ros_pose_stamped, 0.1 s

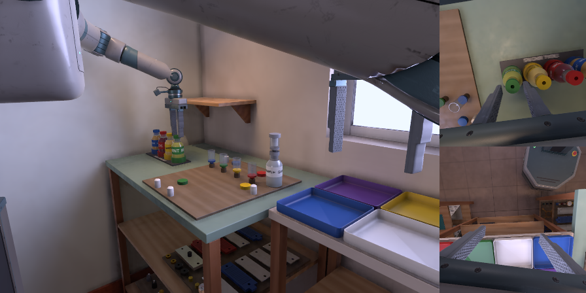R 541 -324 252, 0 0 -100, 0 100 0, 128. L 498 622 139, 0 0 -100, -21 98 0, 50. Base. Camera 133 -619 374, 41 88 -23, 90 -43 -3
right_pose: {position: {x: 0.5410, y: -0.3239, z: 0.2518}, orientation: {x: 0.000, y: -1.000, z: 0.000, w: 0.001}}
right_gripper: {position: 0.1280}
left_pose: {position: {x: 0.4976, y: 0.6222, z: 0.1393}, orientation: {x: -0.107, y: 0.994, z: 0.000, w: 0.000}}
left_gripper: {position: 0.0498}
base: {forward: 0.0000, left: 0.0000, turn_left: 0.000}

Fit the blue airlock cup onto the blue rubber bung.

right_pose: {position: {x: 0.5411, y: -0.3240, z: 0.2519}, orientation: {x: 0.000, y: -1.000, z: 0.000, w: 0.000}}
left_pose: {position: {x: 0.5071, y: 0.6047, z: 0.1698}, orientation: {x: -0.111, y: 0.994, z: -0.001, w: 0.000}}
